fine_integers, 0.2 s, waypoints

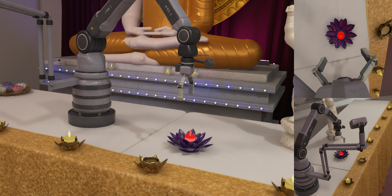R 463 -106 182, 0 0 -100, 0 -100 0, 92. Camera 824 -1109 396, -44 87 -21, 89 45 3
46343,-10571,18206,31407,21,42,9152

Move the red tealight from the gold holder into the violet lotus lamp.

done
